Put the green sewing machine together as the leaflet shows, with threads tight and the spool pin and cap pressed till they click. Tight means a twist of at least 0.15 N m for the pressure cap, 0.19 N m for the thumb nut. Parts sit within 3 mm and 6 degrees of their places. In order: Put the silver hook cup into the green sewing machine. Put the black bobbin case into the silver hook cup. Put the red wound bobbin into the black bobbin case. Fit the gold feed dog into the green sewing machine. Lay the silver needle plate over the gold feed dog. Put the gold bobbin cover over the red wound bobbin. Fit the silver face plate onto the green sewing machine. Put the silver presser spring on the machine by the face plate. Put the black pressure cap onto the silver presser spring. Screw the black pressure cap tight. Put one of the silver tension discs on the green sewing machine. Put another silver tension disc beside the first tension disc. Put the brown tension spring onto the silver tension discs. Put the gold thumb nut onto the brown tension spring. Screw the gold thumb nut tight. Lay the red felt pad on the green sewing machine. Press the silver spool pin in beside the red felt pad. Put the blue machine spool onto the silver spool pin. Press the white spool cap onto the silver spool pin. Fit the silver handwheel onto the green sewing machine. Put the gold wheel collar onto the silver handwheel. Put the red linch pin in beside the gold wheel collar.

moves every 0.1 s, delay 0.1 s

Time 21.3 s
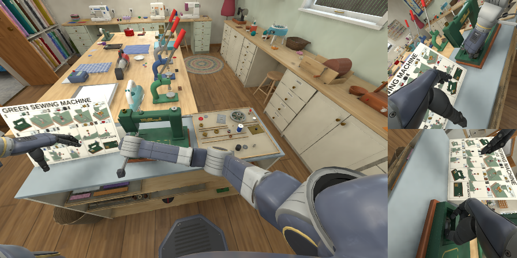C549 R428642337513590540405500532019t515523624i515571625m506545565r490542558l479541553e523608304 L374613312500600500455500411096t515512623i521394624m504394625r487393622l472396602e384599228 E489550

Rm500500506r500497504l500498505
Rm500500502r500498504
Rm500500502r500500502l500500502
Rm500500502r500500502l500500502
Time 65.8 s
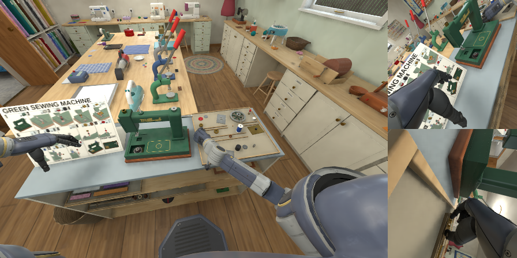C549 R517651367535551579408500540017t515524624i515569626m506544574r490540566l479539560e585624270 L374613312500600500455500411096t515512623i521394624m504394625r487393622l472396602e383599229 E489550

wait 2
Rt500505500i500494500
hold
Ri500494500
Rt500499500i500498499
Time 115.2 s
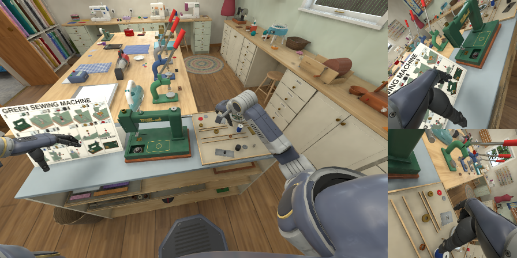C549 R542623376526595516448500585065t515492624i515601625m507544574r490540566l479539560e590608295 L374613312500600500455500411096t515512623i521394624m504394625r487393622l472396602e383599228 E489550

R504512520500517501500
R505513519500516501500
R505513519501516501500e489496513
R504513519501517501500e488494514
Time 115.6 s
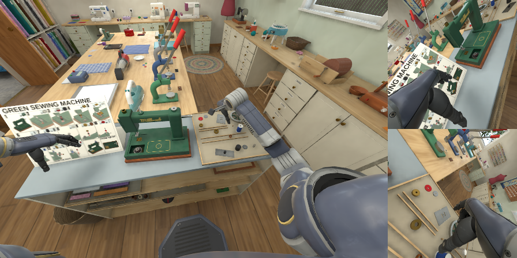C549 R545629386528596507474500597065t515492624i515601625m507544574r490540566l479539560e584606301 L374613312500600500455500411096t515512623i521394624m504394625r487393622l472396602e383599228 E489550

R503513520500517501500
R502514520500516501500
R503513521501516501500
R504512520501516501500
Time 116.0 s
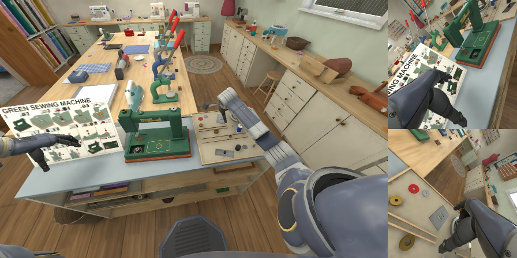C549 R546636395527596500500500600065t515492624i515601625m507544574r490540566l479539560e577604308 L374613312500600500455500411096t515512623i521394624m504394625r487393622l472396602e383599228 E489550

R505512516500515501500
R505513512500512500500
R503515507500506500500
R502516503
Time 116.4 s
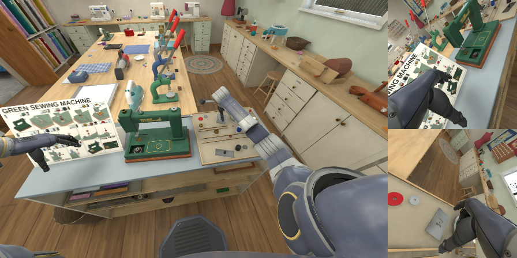C549 R547642402526596494520501598065t515492624i515601625m507544574r490540566l479539560e571601312 L374613312500600500455500411096t515512623i521394624m504394625r487393622l472396602e383599228 E489550

R501512500501500500500
R501508499
hold
hold
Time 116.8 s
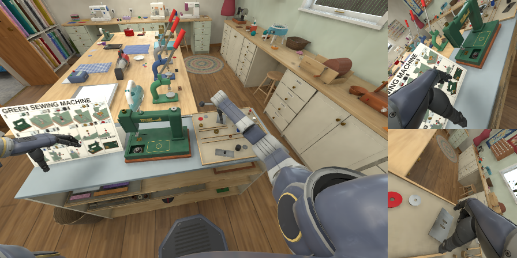C549 R547647402526596494520500598065t515492624i515601625m507544574r490540566l479539560e570603312 L374613312500600500455500411096t515512623i521394624m504394625r487393622l472396602e383599228 E489550

hold
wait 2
R500503498
R499506498
R498507499
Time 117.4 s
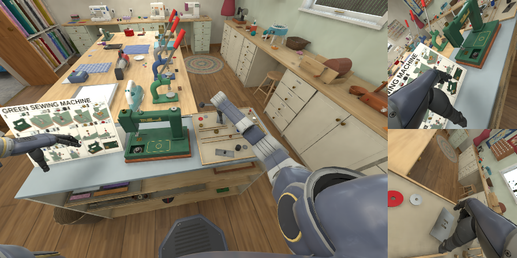C549 R547648402526596495520500598065t515492624i515601625m507544574r490540566l479539560e570603311 L374613312500600500455500411096t515512623i521394624m504394625r487393622l472396602e383599228 E489550

R499506499
R500505499
R500504499
hold
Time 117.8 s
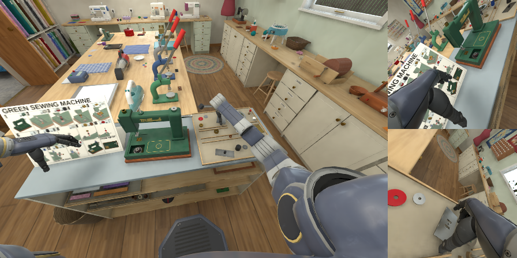C549 R546650402526596495520500598065t515492624i515601625m507544574r490540566l479539560e569604311 L374613312500600500455500411096t515512623i521394624m504394625r487393622l472396602e383599228 E489550

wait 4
R501500499
R501501499
hold
hold
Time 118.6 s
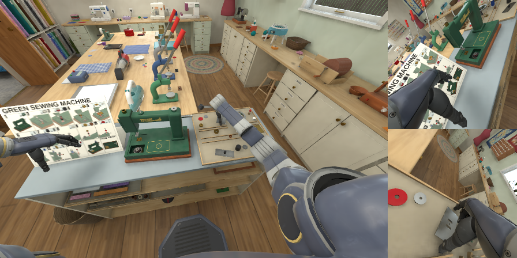C549 R546651402526596495520500598065t515492624i515601625m507544574r490540566l479539560e569604311 L374613312500600500455500411096t515512623i521394624m504394625r487393622l472396602e383599228 E489550

hold
Rt500505500i500493501
hold
Rt500505500i500494500
Rt500504500i500495500
Rt500505500i500495500
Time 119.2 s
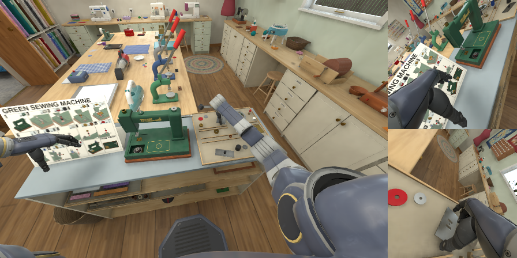C549 R546651402526596495520500598056t515498624i514594625m507544574r490540566l479539560e569604311 L374613312500600500455500411096t515512623i521394624m504394625r487393622l472396602e383599228 E489550

Ri500494497
Rt501505500i501494496
Rt501505499i501498501
Rt501505501i501496503r500500499l500500499
Rt501508501i501494503m500500497r500500497l500500497
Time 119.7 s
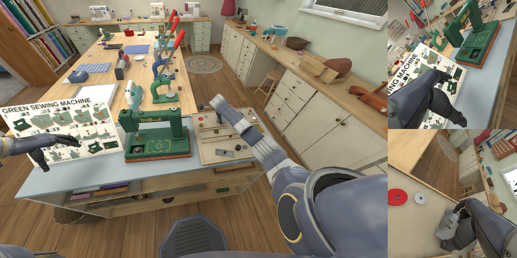C549 R546651402526596495520500598050t515502624i515589624m507544574r490540566l479539560e569604311 L374613312500600500455500411096t515512623i521394624m504394625r487393622l472396602e383599228 E489550

hold
Rt501507500i501493497m500500497r500500497l501500497
R501501499m500500497r500500497l501501497
R501500499500498500500t501506500m500500497
